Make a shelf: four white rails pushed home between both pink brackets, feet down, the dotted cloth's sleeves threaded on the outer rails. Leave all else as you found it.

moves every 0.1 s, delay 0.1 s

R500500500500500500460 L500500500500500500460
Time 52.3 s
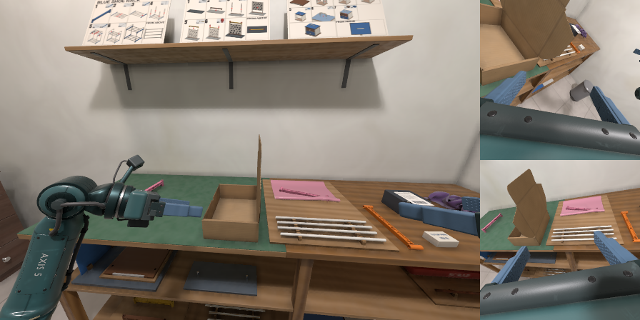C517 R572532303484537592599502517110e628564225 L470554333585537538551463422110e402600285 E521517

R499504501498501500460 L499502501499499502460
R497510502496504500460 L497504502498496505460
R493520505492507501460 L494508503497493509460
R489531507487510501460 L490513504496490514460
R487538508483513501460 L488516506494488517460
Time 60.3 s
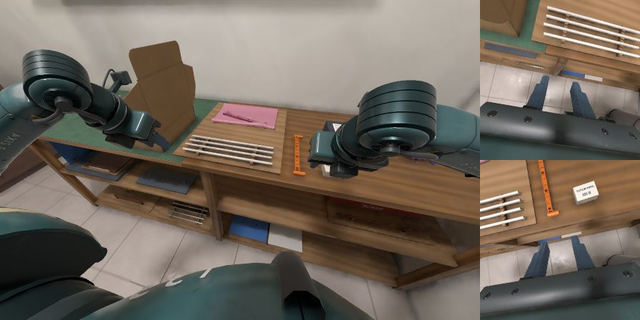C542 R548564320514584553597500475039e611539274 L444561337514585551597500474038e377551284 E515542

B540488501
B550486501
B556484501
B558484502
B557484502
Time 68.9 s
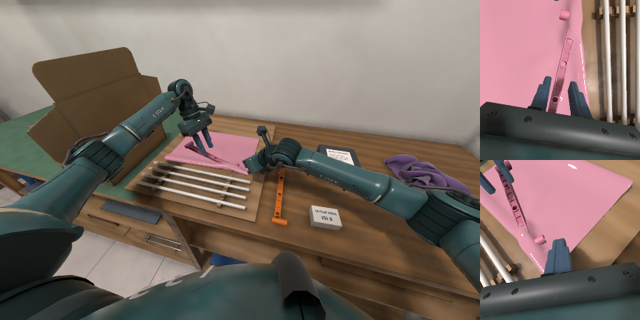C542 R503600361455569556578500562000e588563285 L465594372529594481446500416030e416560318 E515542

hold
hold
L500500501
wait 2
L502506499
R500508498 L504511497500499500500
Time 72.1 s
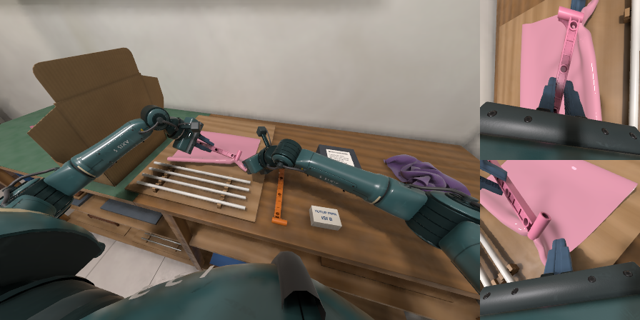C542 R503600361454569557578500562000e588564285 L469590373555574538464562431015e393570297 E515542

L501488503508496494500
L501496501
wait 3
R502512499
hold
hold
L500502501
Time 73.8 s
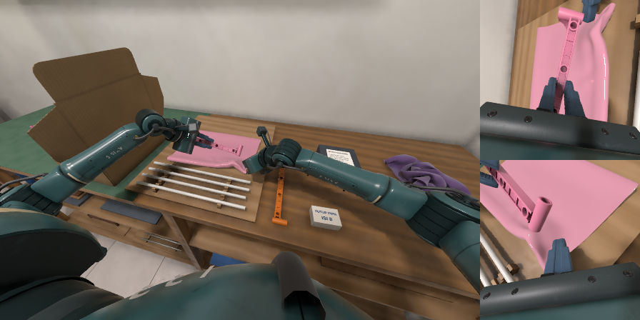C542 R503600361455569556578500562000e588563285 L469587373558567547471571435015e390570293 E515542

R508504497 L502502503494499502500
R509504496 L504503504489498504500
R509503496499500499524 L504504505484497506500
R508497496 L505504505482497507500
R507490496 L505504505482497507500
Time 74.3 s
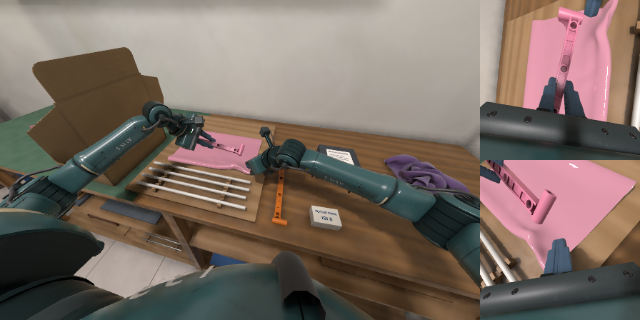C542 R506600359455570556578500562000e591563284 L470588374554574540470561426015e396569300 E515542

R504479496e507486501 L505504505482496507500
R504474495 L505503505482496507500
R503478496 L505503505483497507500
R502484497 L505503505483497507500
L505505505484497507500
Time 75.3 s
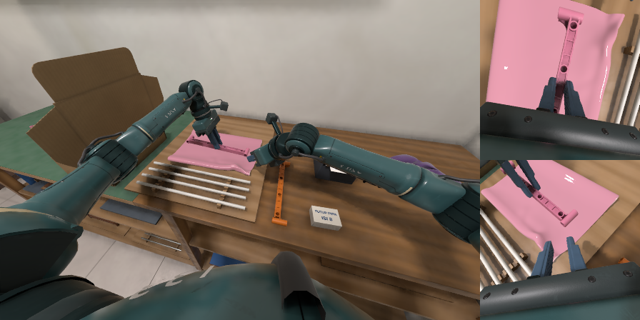C542 R509588356456571555578500562024e595556284 L475594379533594492474501404015e423561320 E515542

L500510500500500500500
hold
L499497501
L498491501
L496480501
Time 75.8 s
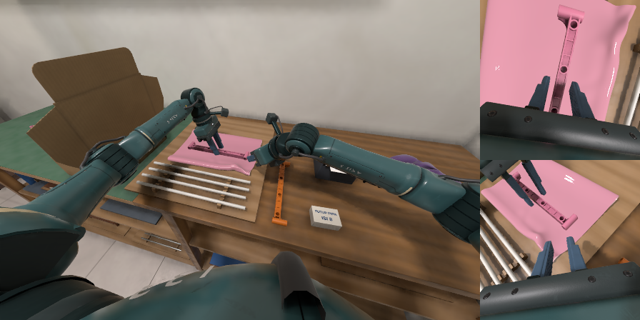C542 R509588356456571555578500562024e595556284 L475600379532594491474500403034e423563319 E515542

L495472501
L495473501
L496480501
L498490501
hold
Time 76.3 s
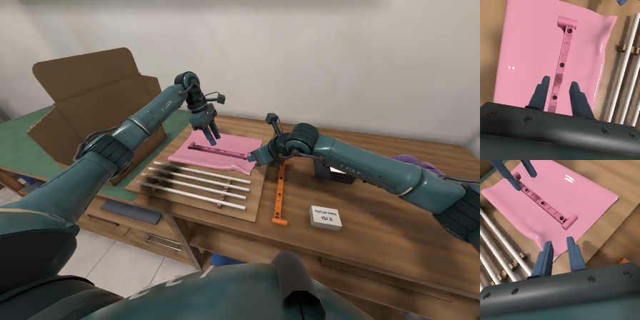C542 R509588356456571555578500562024e595556284 L473588379533594491474500403034e422557321 E515542

L500500500
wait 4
L500499499
hold
L500500500
hold
hold
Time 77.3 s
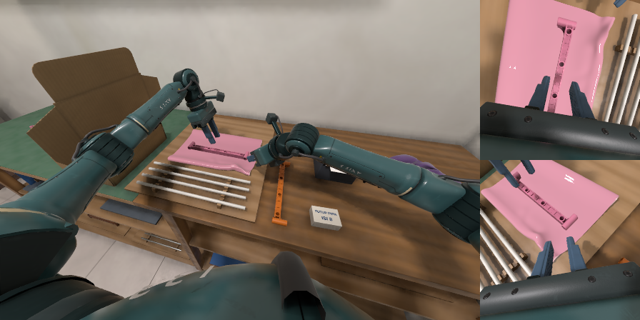C542 R509588356456571555578500562024e595556284 L472587379533594491474500403034e422557321 E515542

R498499496499497498500 L503499499500498497496
R496498492498492497500 L506497498499495494500e498508497
R494496485497485495500 L511496497499492490500
R493495480496480493500 L516494497499490485500
R491494476495477492500 L517493496499488483500
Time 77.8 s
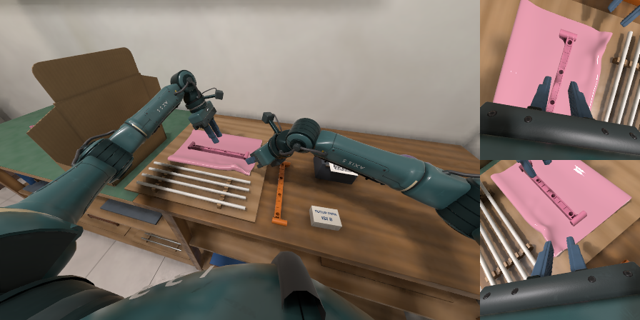C542 R507587351452575545567498574024e595554284 L476586378544590494483502402030e420560319 E515542

R491494475494476492500 L518492496499487482500
R491496476494477492500 L519491496499487482500
R492500479495479493500 L518491496499487482500
R493509485496484495500 L516492497499487482500
R494516491497490497500 L515492497499488483500
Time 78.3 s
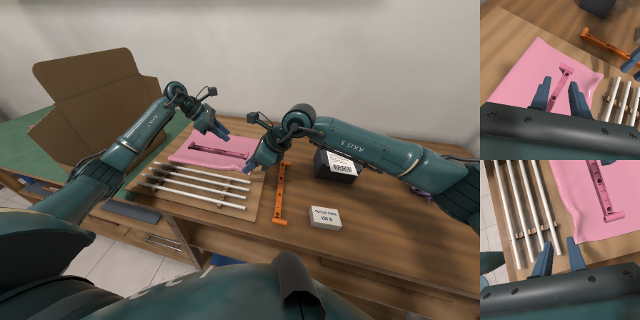C542 R502586339450585517531499595024e592549287 L486581377571570508508503400030e414570313 E515542

R495518496499496498500 L512494498500491487500
R497514499500499499500 L508496499500494492500
R499508500
L501499500500500499500
hold
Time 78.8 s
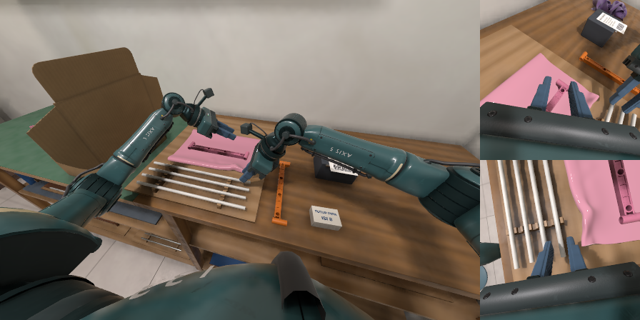C542 R501593338452587513525500597024e589551288 L491579376580558517521500402030e412577307 E515542

R500500500
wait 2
R497506501
R494512501
R492515501
R492514502500500500476
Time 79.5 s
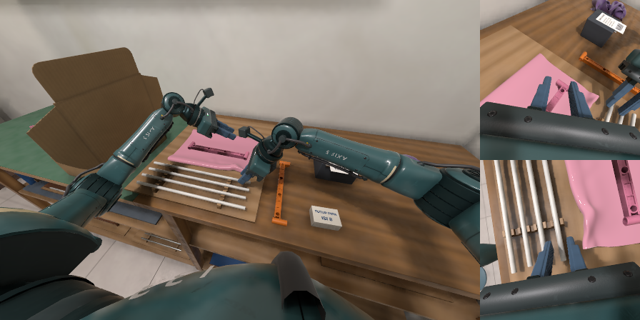C542 R499596338452587513525500597024e588553288 L491579376580557517520500402030e412577308 E515542

R494510502
R497505501
hold
hold
hold
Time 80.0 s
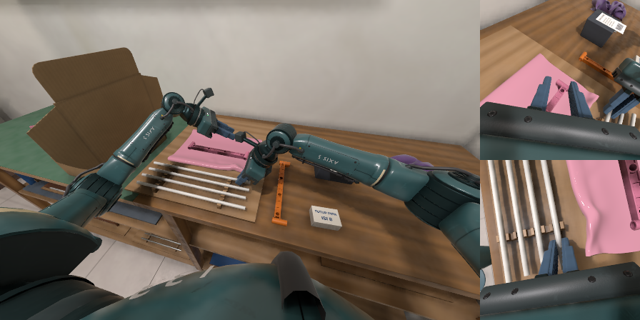C542 R497599338452587513525500597009e585555289 L491579376580557517520500402030e412577308 E515542

R500495500
R502488499
R509478497501501499500
R519472494501501497500
R534470489501501494500
R548471484501501491500
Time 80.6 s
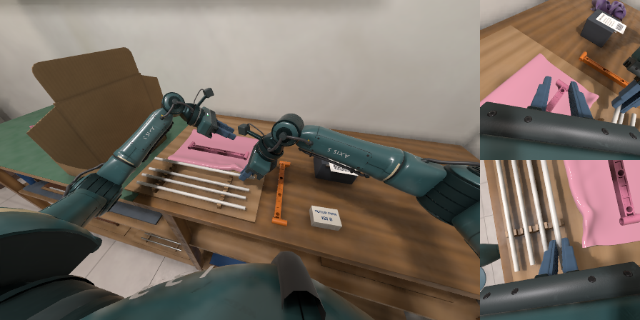C542 R501591337454588514526498596009e589550288 L491579376580557517520500402030e412577308 E515542

R557472480502502490500
R560472479502502489500
R561473479502502489500
R562473479501502488500
R562473479501502488500
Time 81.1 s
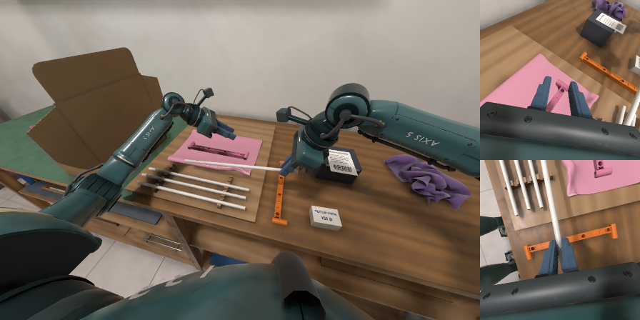C542 R531576327471594520529489595009e609538276 L491579376580557517520500402030e412577308 E515542

R562472479502502489500e528479462
R562472479502502489500
R560472480501502488500
R547473487500502487500
R531473496498501487500
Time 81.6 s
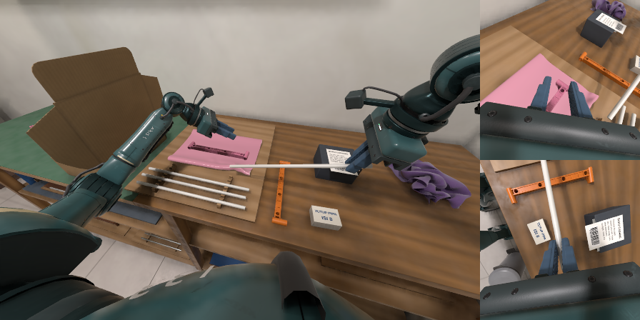C542 R561562317491597524529480594009e623528256 L491578376580557517520500402030e412577308 E515542

R510474508496500486500e485476519 L500501500
R493476516495500485500e474466530
R487482517495500488500e473466526
R489488512497500492500e479474516
R495494506e489486507
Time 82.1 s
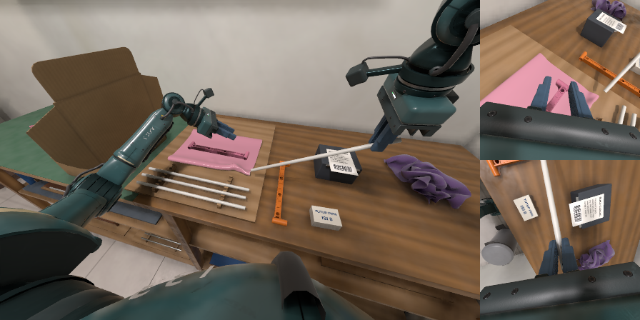C542 R569547319517597517524479595009e615514263 L491579376580557517520500402030e412577307 E515542

R498498502500500499500
hold
R500500500 L500500500
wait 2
R498502497500502499500
R496505494499503499500e497494500
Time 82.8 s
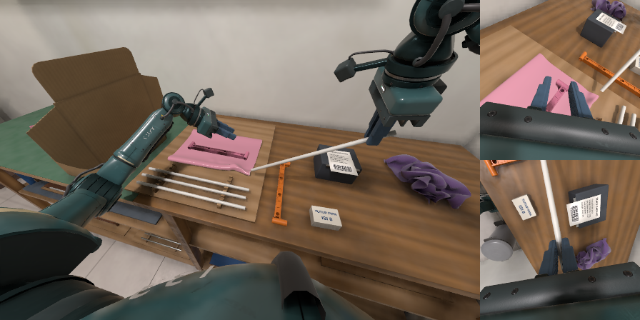C542 R568546321521597516524479595009e612511265 L491579376580557517520500402030e412577308 E515542

R494506493499504498500e496491500
R493505494499504498500e495491501
R494504497e495493501
R496502500e496493500
R497501501e496493500
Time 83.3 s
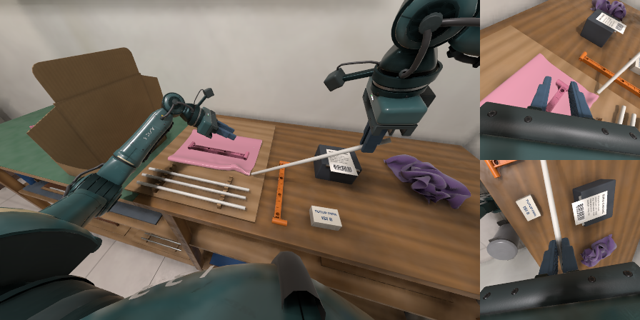C542 R565549318524596513529480594009e610507266 L491579376580557517520500402030e412577308 E515542

R496500502e496493500
R496500503
R497502502500500501500
R502510498502500504500
R509519495504500507500
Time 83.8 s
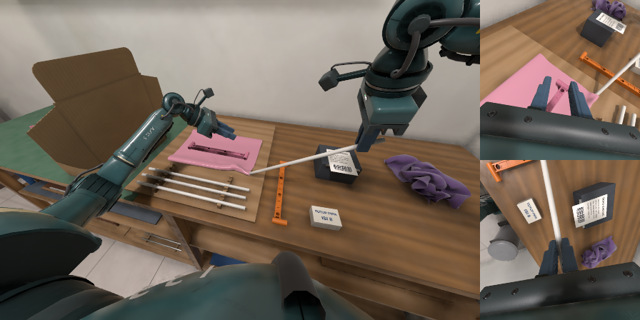C542 R563549319524596513529480594009e609505266 L491579376580557517520500402030e412577308 E515542

R514527492506500510500
R515532491506500512500
R515535491506500513500
R513535493507500513500
R509533495507500512500
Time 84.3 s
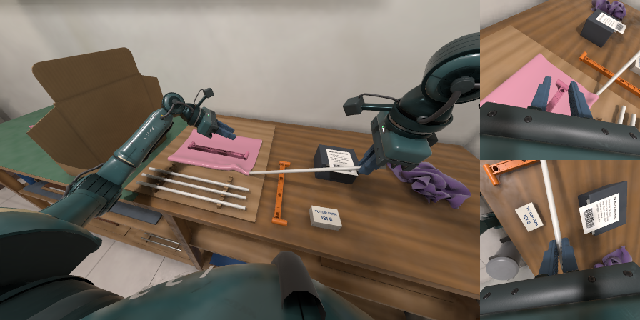C542 R569562316508597522533477592009e623518253 L491579376580557517520500402030e412577308 E515542

R504528498505500510500
R497519501503500506500
R492511503502500504500
R494505503
hold
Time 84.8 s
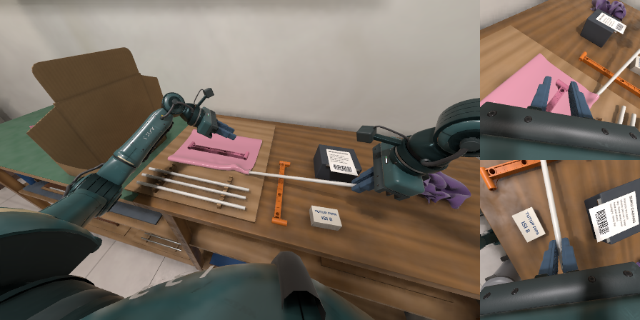C542 R571577315491595531537474589009e628527244 L491579376580557517520500402030e412577308 E515542

hold
hold
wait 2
R498501501502499499500
R497503503505498499500
R496505505507497499500
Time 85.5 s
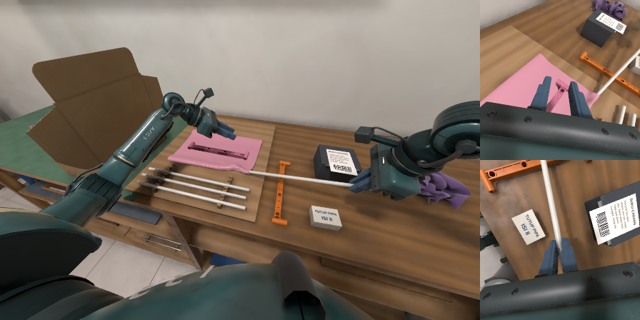C542 R570578315490594532536473589009e628528244 L491579376580557517520500402030e412577308 E515542

R496506506509497498500
R495506506510496498500
R495506506510496498500
R496507506510496498500
R495506507509496499500
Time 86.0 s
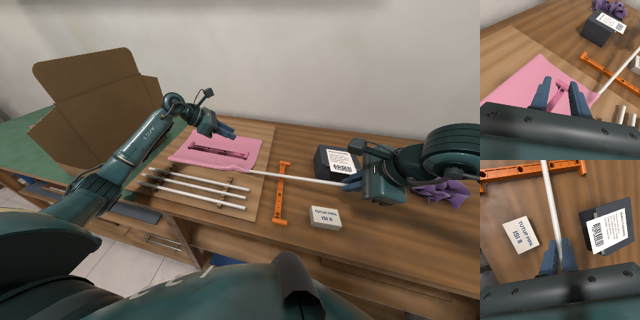C542 R567581319491588547529457586009e629530243 L491579376580557517520500402030e412577308 E515542

R495505510506496500500
R495504513503496500500
R494504514501495501500
R494504515500495502500
R495503515499495502500
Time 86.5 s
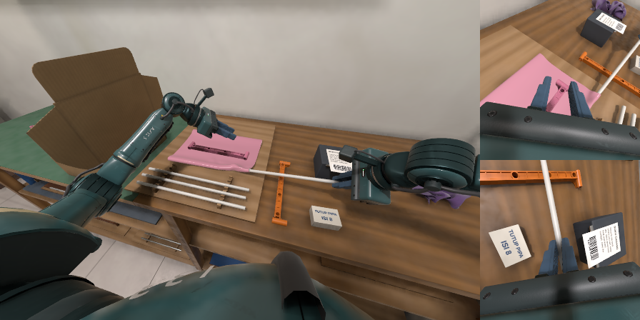C542 R565583324488583554523449583009e628533246 L491579376580558517520500402030e412577308 E515542

R494503515499495502500
R493504514499495502500
R492505513498495503500
R491506511497496503500
R490506510498497503500
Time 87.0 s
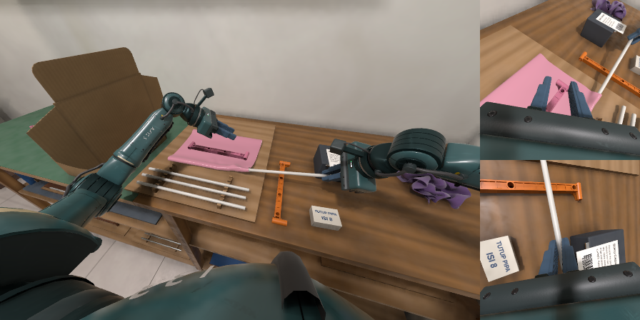C542 R561586332479584550516453587009e626534252 L491579376580558517520500402030e412577308 E515542

R491505507498498503500
R494504505498498502500
R497502503
hold
hold
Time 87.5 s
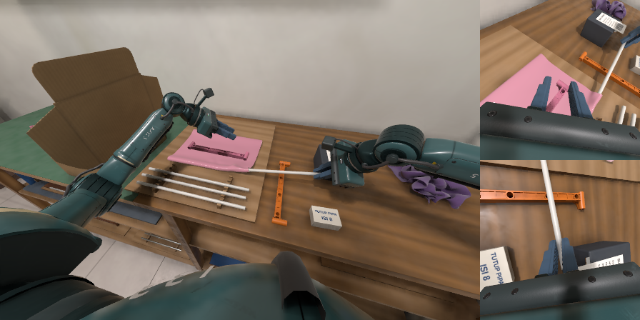C542 R557588336474585546514457589009e623535257 L491579376580558517520500402030e412577308 E515542

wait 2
R496503501499500502500
R492507502497500504500e496500507
R486511503495501506500 Le502502500
R480514503493501507500
R474514505494500507500
